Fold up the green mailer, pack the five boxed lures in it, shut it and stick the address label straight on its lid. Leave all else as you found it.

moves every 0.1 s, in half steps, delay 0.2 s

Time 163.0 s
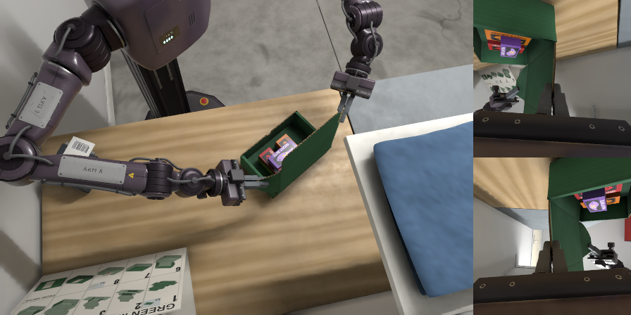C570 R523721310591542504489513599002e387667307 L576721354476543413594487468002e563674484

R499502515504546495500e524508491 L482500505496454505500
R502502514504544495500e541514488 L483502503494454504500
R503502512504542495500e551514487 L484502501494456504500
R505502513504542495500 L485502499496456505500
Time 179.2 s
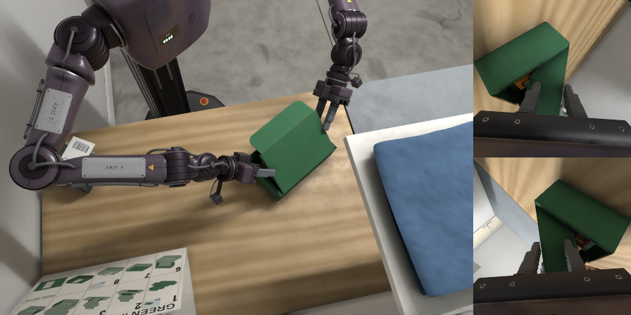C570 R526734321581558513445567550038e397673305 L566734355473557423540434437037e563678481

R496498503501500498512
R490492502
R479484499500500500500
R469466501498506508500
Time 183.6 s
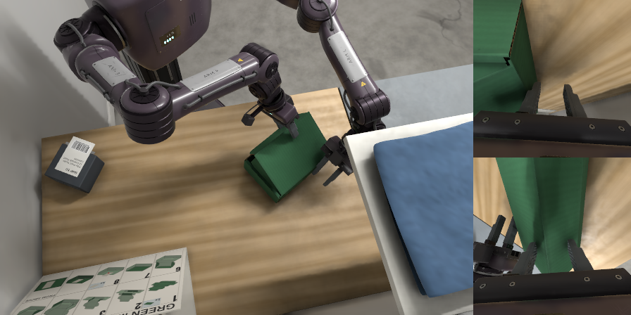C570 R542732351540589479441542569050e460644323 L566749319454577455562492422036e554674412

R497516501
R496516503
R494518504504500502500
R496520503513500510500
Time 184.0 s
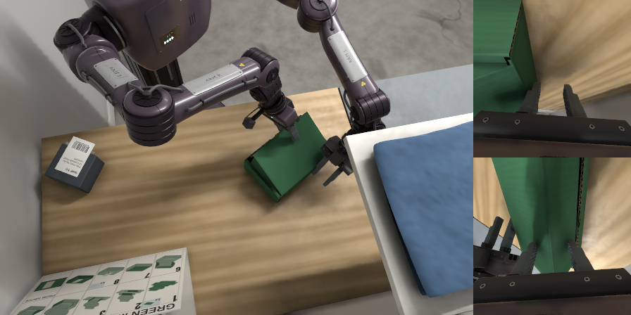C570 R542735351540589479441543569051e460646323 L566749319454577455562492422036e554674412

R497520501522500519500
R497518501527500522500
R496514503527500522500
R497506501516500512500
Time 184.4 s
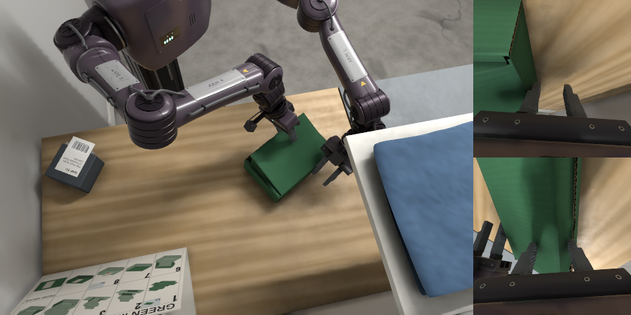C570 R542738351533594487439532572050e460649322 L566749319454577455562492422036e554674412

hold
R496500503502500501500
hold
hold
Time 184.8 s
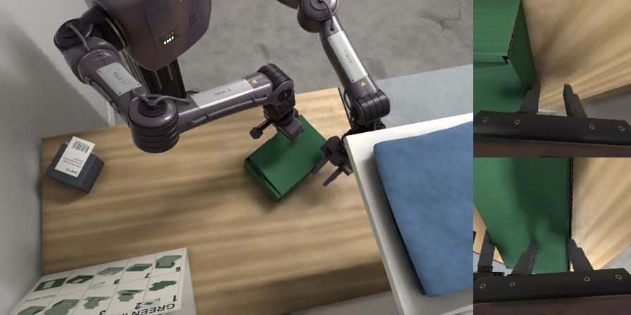C570 R541740351523597499436516575050e461651322 L566749319454577456562492422036e554674412

hold
R496508503511498510500e513502510
R496514505524498520500e520514514
R496514503525500521500
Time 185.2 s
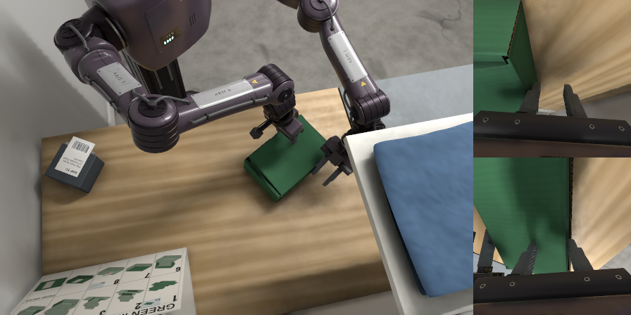C570 R541741351522598500436514575050e461651322 L565749319454577456562492422037e554674412

R496516503521500517500
R496516503513500510500
R496514503506500505500
R493510506
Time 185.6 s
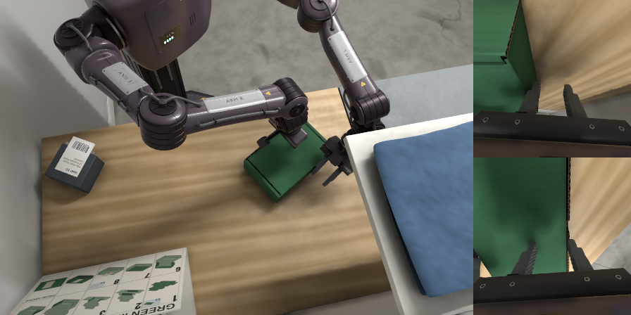C570 R541744352508598518435491576050e465655325 L565749319454577456562493422037e554674412

R490510511
R488510512
R486510515
R487510514503500504500
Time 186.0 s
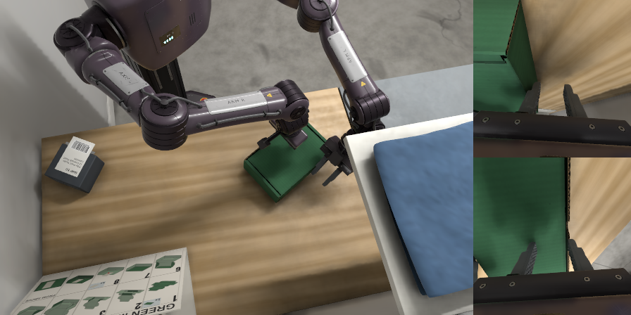C570 R541745352508598517435492576051e465655324 L565749319454577456562492422037e554674412

hold
hold
hold
R493482506503500504490 L514490502500500500463
R494456499 L534474507
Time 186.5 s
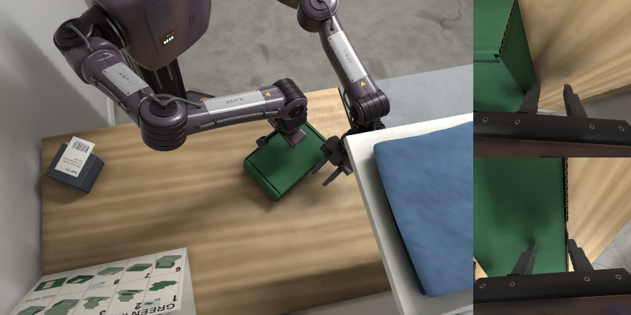C570 R540745353508598517436492576050e465655324 L565749319454577456562492422037e554674412

R484442482495500496500 L542442533
R465444466490502489500 L540422561501498498500
R449448458483502485500e435462460 L522428575502496492500
R441456452479502483500 L503442577502496486500
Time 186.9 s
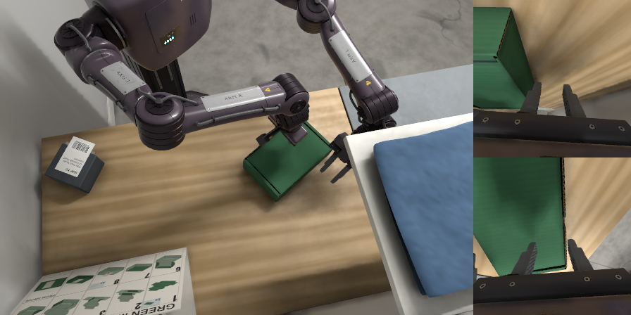C570 R538736350509598515436494576041e458650320 L574741323454577455563492422020e557667416

R443462453481504484500 L493454576504494482500
R454468458485504486500 L483466569506490478500
R460474463485502489500 L475476566506488474500
R463476467487502490500 L472476569505488471500
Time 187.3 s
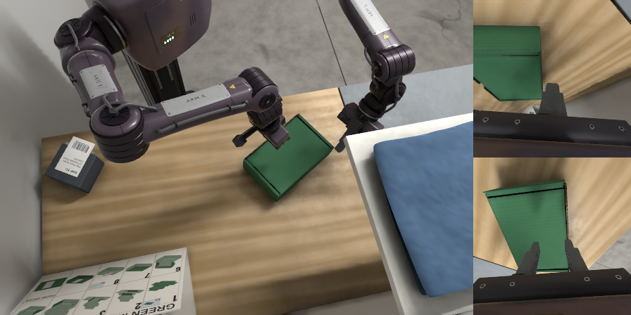C570 R526726340522598501438513577040e442643312 L576729339466583455565486425000e567664442

R468480474491502491500 L468472582507488468500
R477484483494500495500 L466472586507486466500
R486492491495500497500 L473478567505488471500
L483488541503494484500
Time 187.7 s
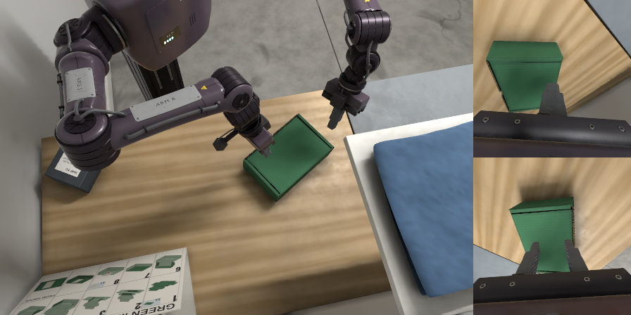C570 R519722333529595492441524577040e432642309 L570723356491590457568473431000e568662462

L492496516503498495500
L496500503
hold
hold
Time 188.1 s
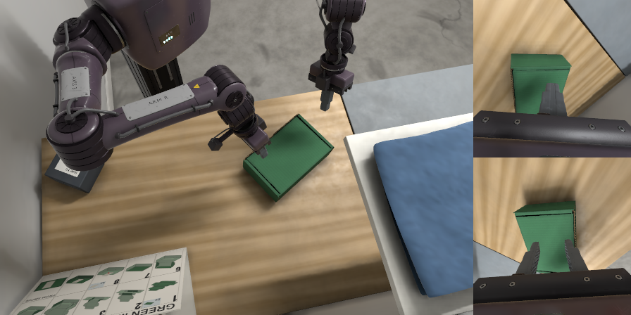C570 R518721332529595490441526576040e432642309 L567721364504591458568467434000e568661466

hold
hold
R497498501
R496498500
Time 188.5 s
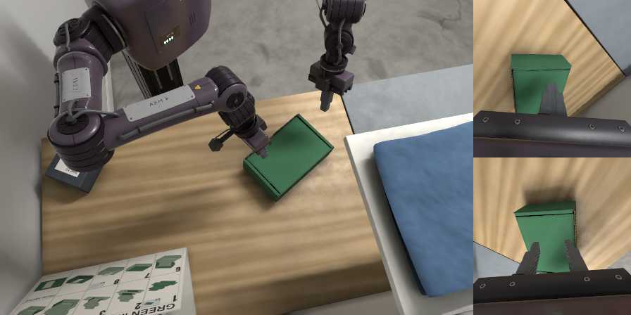C570 R518721332529595490441526576040e432642309 L567721364503591458568467434000e568661466

hold
hold
hold
B498502496
B494508488
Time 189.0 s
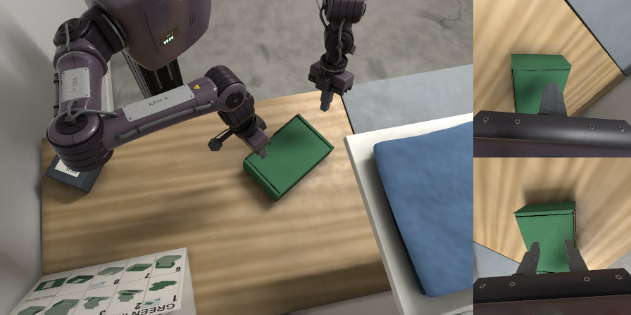C570 R518721332529595490441526576040e431642309 L567721364503591458568467434000e568661466

B488517476
B483526464
B478533453
R501496507 B474539445
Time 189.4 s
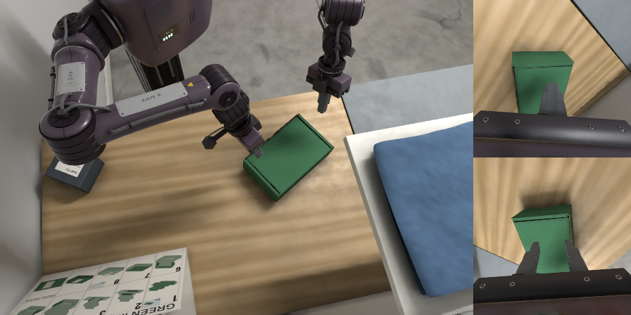C570 R512721335529595489446526580040e424642318 L563721362500591458563467429000e572661466

B471545437
B468550431
B467552427
B466554424
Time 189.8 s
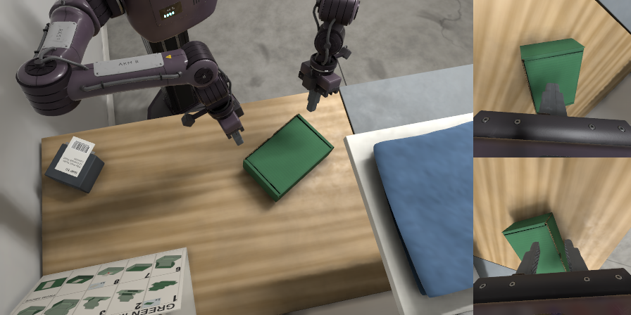C570 R499721346526595483462526589040e410642346 L554721364492591459548467419000e582661463

B466554425
B467552427
B469549431
B471545437
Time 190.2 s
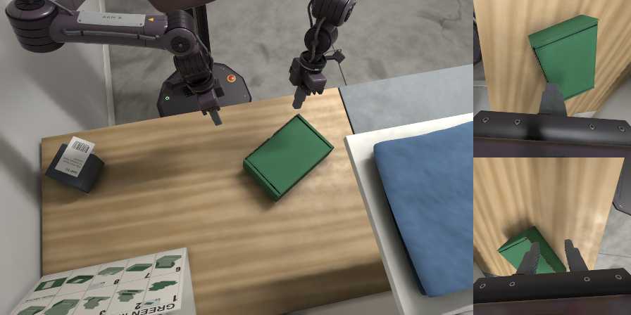C570 R486721362521595478484526595040e399642382 L544721367483591462528467410000e594661456

B474540444
B479533453
B483525463
B488517475
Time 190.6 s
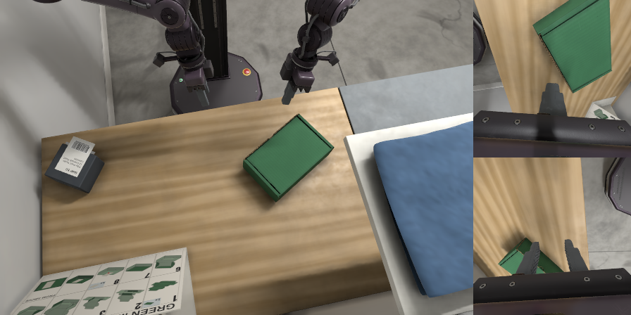C570 R480721376517595474501526597040e397642411 L537721370476591465512467406000e601661449

B494509487
hold
hold
hold
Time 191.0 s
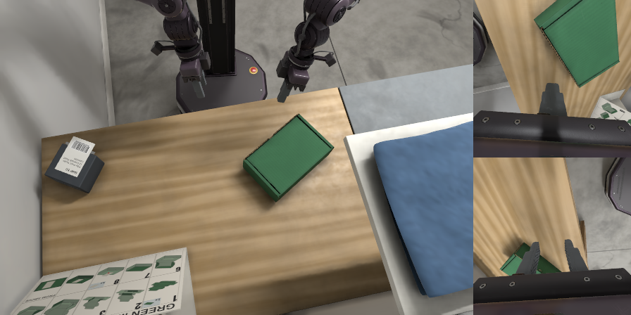C570 R478721380516595473506526596040e397642419 L535721371475591466507467406000e603661447

hold
hold
hold
hold
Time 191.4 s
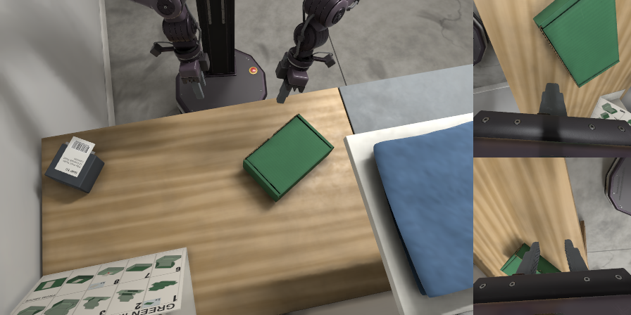C570 R478721379516595473506526596040e397642419 L535721371475591466507467406000e603661447

hold
hold
hold
R483500499495502502500 L501498498500498500500
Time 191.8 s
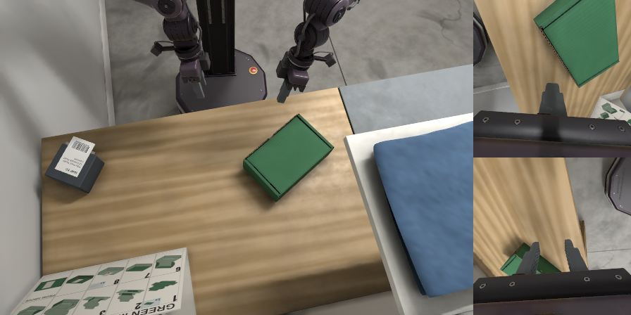C570 R478721379516595473506526596040e397642419 L535721371475591466507467406000e603661447

R462502495489504504500 L506500492498494499500
R433508488481508507500 L510502483498490499500
R404512479473514509500 L515502474498484499500
R383512475468516511500e436510541 L521504461497478496500
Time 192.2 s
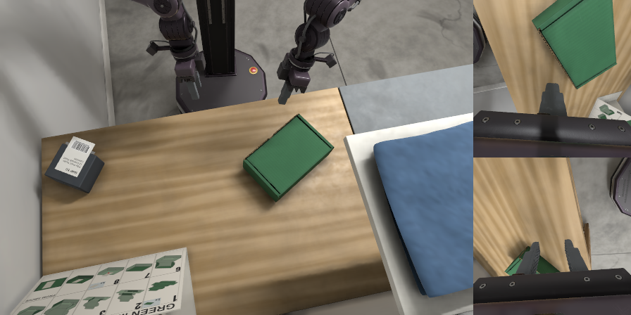C570 R470722378512593465508534594040e392642422 L537722368476591465511467406000e603661447

R372512475464516514500e430512549 L527506453495474496500
R371510474463516513500 L534508447495470497500
R372510475463516513500 L538510443495468497500
R372512475463518513500 L540510439495466497500
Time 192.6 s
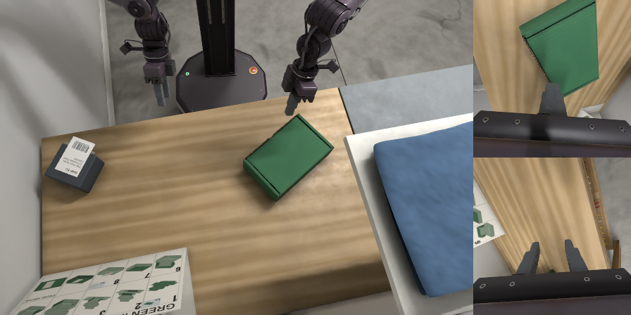C570 R442725371498581441515558580040e376646433 L543723358486590459529464411000e600662443

R376510476464516514500e438542575 L536508442495468497500
R392508480470514512500e447542579 L531506453495474496500
R411504482473512509500e453554580 L526504464497480496500
R420504486475510510500e459552580 L523504471496482498500
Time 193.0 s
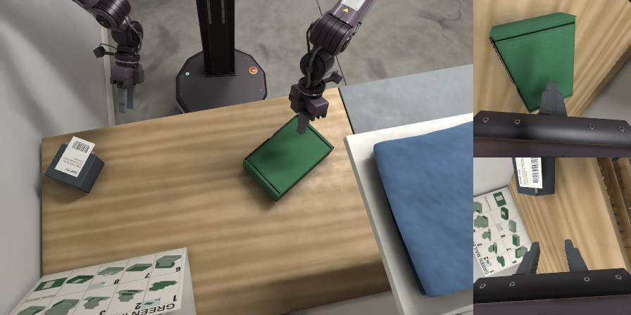C570 R416727366483563424516578560040e362656450 L551726345498589454547460421000e595662437

R425504486476510509500e474538574 L518504475496484498500
R430502489479510508500e483530558 L516502481498488499500
R434502489479508508500 L515500483498490499500
R445502489481506507500 L511500485498492499500
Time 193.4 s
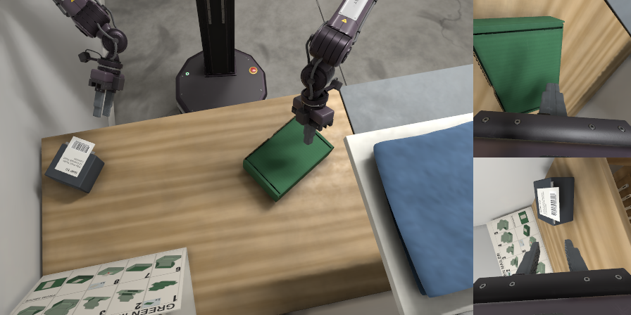C570 R399729363472548417515588545040e355666467 L555727339504588453556459428000e592663434

R459498494484504506500 L507500490498494499500
R478498496 L506500496
R494498499 L504498502500498500500
hold
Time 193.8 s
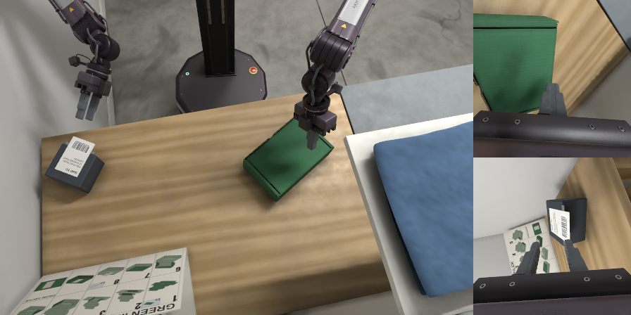C570 R389730361467538414513593535040e355668470 L557727336507588452559458431000e590663432

L501498503
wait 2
R504498502
R505498503 L502500501
R505498503
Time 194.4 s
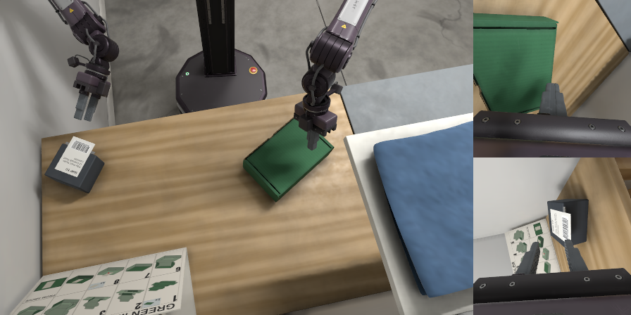C570 R389730361467538413513593535040e355668469 L557727336507588453559458431000e590663432

hold
L503498504
hold
R501500503497502501486
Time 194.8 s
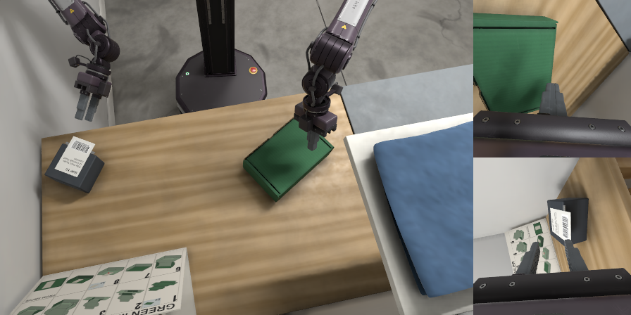C570 R389730360467537413513593535040e355668469 L557727336507588453559458431000e590663432

R501506498495502502500
R500514496489500504500
R497524492483500507500e519516436
R494530490478500509500e529528421
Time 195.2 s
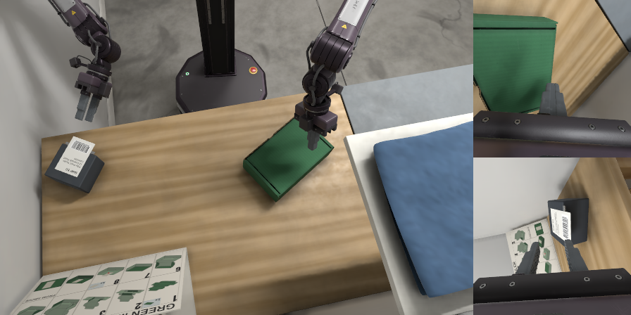C570 R389731360466535412513594532028e356668464 L557727336507588453559458431000e590663432

R493540488472500511500e544550403
R493546481464500514500e560576402
R494544480465500512500e561590427
R493528477477500507500e541566466
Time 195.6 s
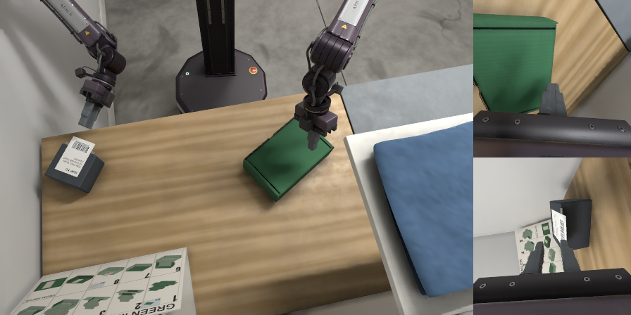C570 R387739357465516408505599515026e365678446 L557727336508588453559458431000e590663432

R491512473489502504500e518536491 L500498504
R487502472495502502500e505520503
R490498475e499510506
hold
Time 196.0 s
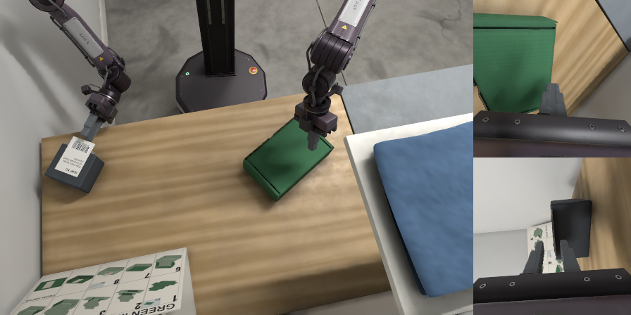C570 R385745350464500407500600500026e370688442 L557727336507588453559458431000e590663432

hold
hold
R501498503
R501498503500500500474
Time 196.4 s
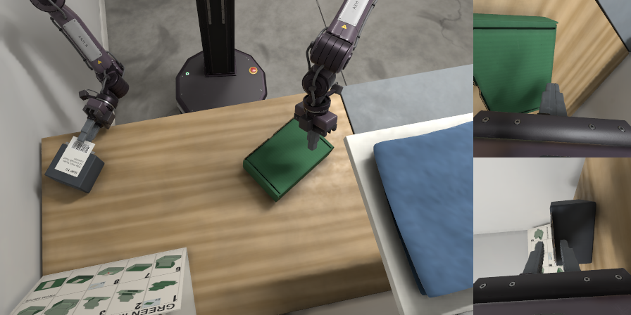C570 R384745348464499407500600499026e369689443 L557727336507588453559458431000e590663432

hold
hold
hold
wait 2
R502494505
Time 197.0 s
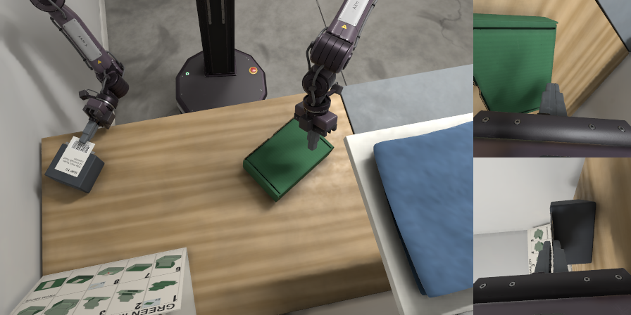C570 R384745348464500407500600500000e369689443 L557727336507588453559458431000e590663432

R504484511
R509472518e487494518
R512456521e479494530
R528448516500496500500e481492526
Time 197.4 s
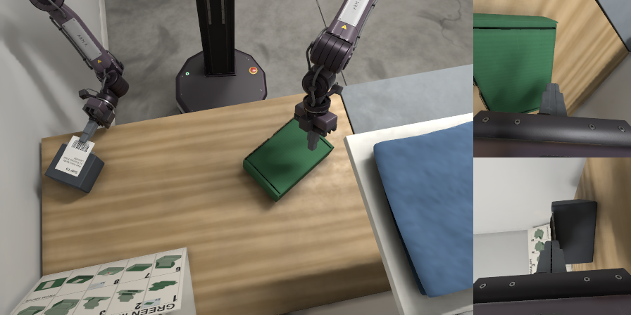C570 R385743349464500407500600500000e368688445 L557727336507588453559458431000e590663432

R556452503500488500500
R587462490500480500500
R613472481497476501500
R627480481497474501500e528510460
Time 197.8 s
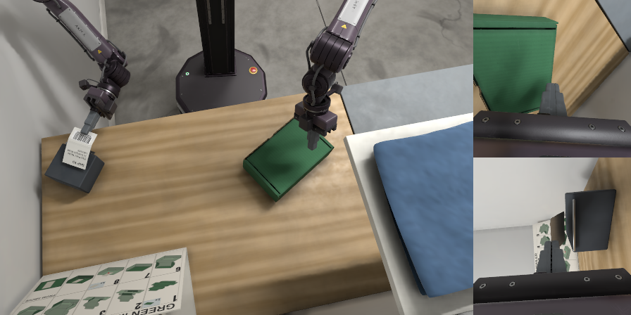C570 R394733351470501405500600500000e365686448 L557727336508588453559458431000e590663432

R631486485500472500500e531508457
R632490488500472500500e535510459
R633496495500472500500e539514459
R634498497500472500500e544518459
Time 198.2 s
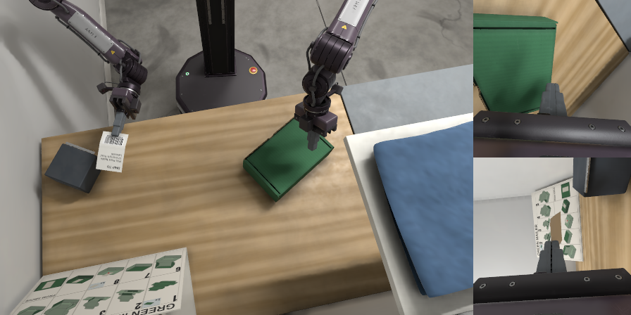C570 R422729346490500401500600500000e372689439 L557727336507588453559458431000e590663432

R632500497500472500500e546516460
R632498497500472500500e548512461
R631498498500472500500e549510461
R631496500500472500500e553508463
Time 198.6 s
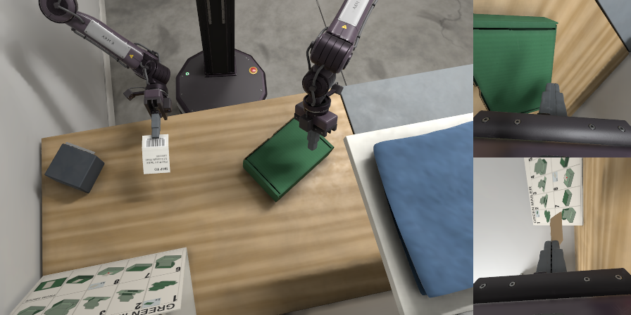C570 R452729344511500401500600500000e382692430 L557727336507588453559458431000e590663432

R632498501500472500500e557508465
R632500501500472500500e560508467
R632500503500472500500e560508471
R630498502500472500500e564506473
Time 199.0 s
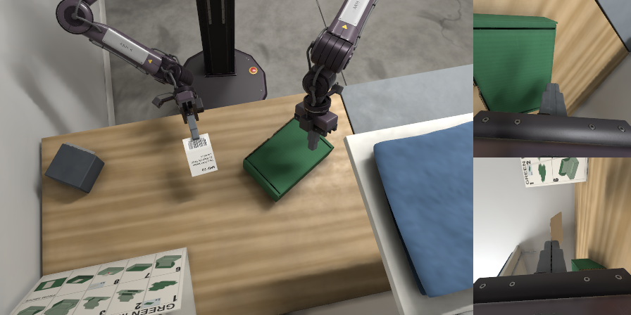C570 R481729343531500405500600500000e395694422 L557727336507588453559458431000e590663432

R625498502500472500500e568504475
R619498501500474500500e565504480
R604502501502478501500e562506485
R583508502502482501500e555506491
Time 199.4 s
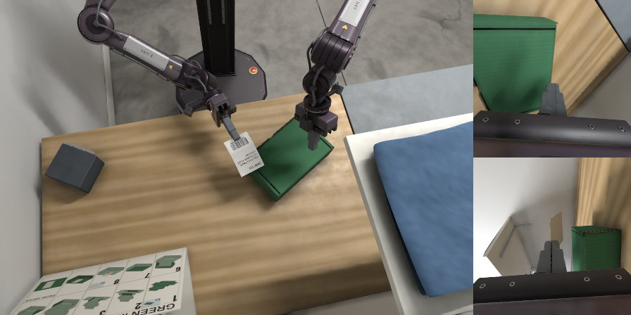C570 R511729343551499414500600499000e410696417 L557727336507588453559458431000e590663432

R564512504501484498500e549508495
R552516503500488500500
R547518503500490500500
R537512502500490500500
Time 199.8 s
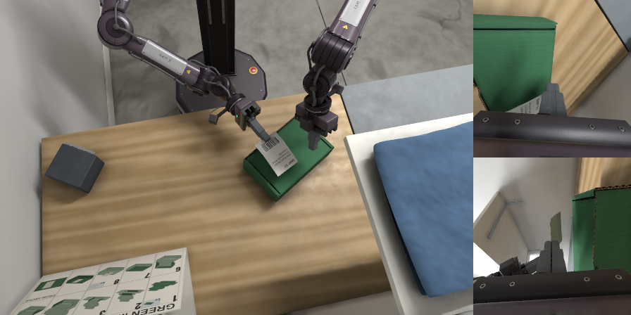C570 R529731343562500421500600500000e421698415 L557727336507588453560458431000e590663432

R516506503
hold
R496498503
hold
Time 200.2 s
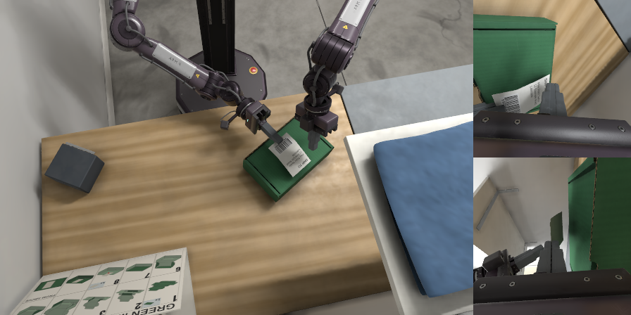C570 R536734343566500425500600500000e425699416 L557727336507588453560458431000e590663432

R497504501 L493502497
R496516503 L482512487
R494524504504500502500 L475518479
R492522503510500507500 L471520477
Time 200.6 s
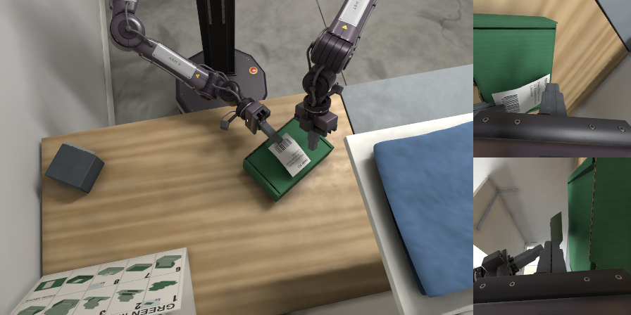C570 R535735343566500425500600500000e425700416 L556728335507588453560458431000e588663431

R494516504515500511500 L471520477
R496510505517500515500 L471520477
R496508505516500517500 L474520481
R497508505517500515500 L478522485
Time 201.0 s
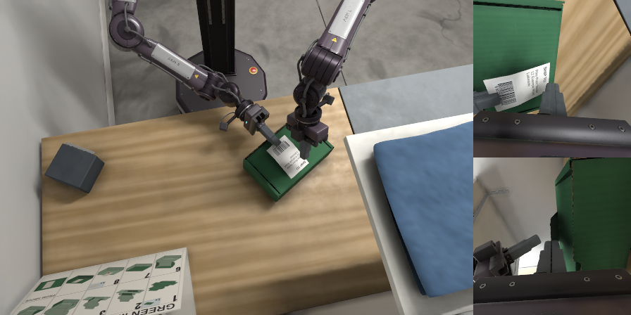C570 R535740343565511425494599508000e423698415 L550733329507588453559458431000e581665426

R498506504515500511500 L486524491
L493526497
R496496503501500503500 L497528501
R496498503 L498530504
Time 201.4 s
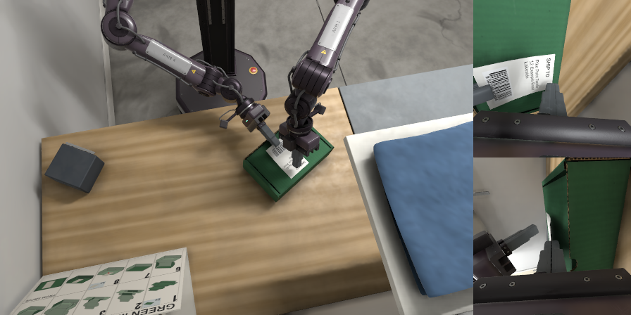C570 R534742344564525427484597519000e421695414 L547738326507588453559458431000e577668423

L498522504
L498510504
hold
L498506504500500500500
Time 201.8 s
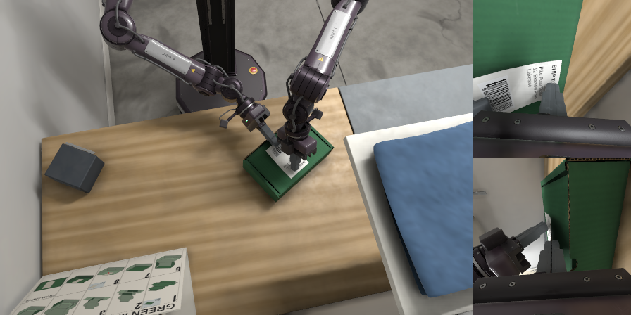C570 R534742344563526427483597519000e421695414 L547743326507588452560458432000e577670423

hold
hold
R499498502500500500514
R499498502500500500509
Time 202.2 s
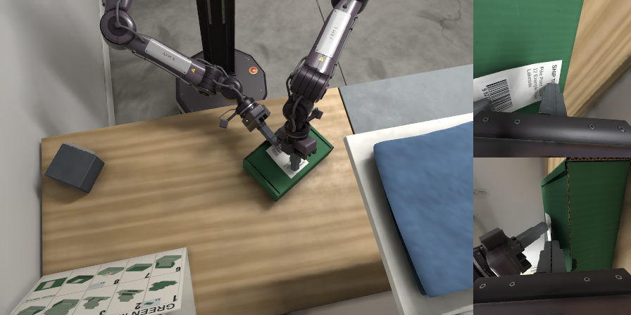C570 R534742344563526427483597519000e421695414 L547743326507587452560457432000e578670423

hold
hold
hold
hold
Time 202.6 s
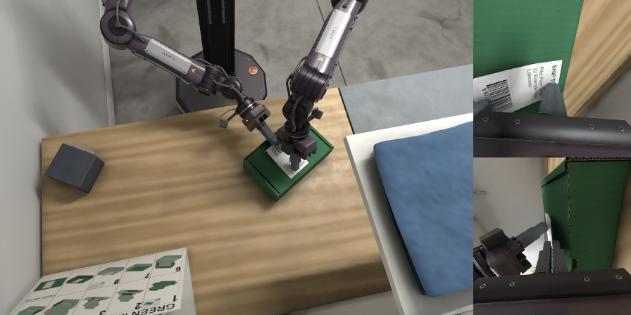C570 R534742344563526427483597519010e421695414 L547743326507587452560457432000e577670423

hold
R497496501
R492492507
R479488521e479488499
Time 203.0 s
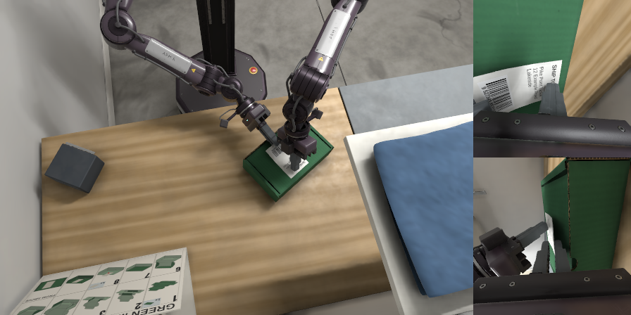C570 R534742344563526427483597519008e421695414 L547743326507587452560457432000e577670423

R458478527e456480499
R434460522e429472504
R417448502e418464510 L497500505
R411442473e423458512 L494488508
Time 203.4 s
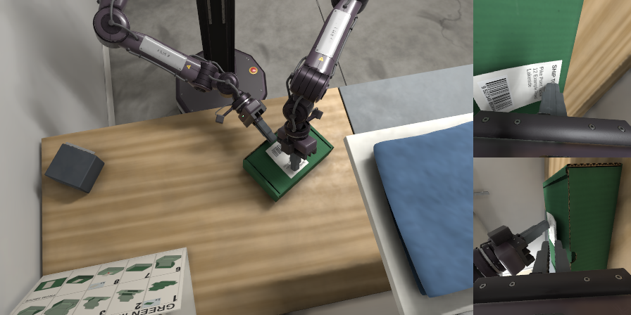C570 R528738348563526427483597519008e410690414 L547743326507587452560457432000e577670423

R412440452 L484482519
R420444440 L473484534
R435454447 L470496539
R455468463 L482510525
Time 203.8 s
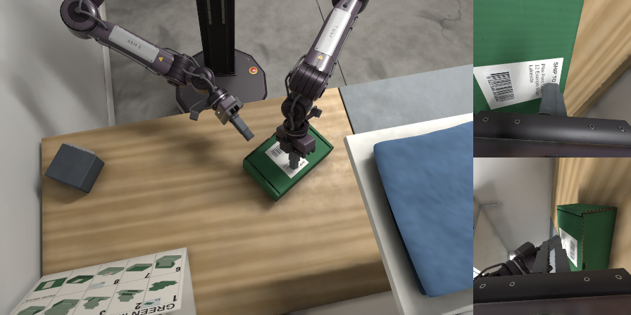C570 R509725341563526427483597519008e395682418 L544741328507588452559458432000e579670424

R474484481 L493516510
R489492490 L498516504
R498496499 L501510503
hold
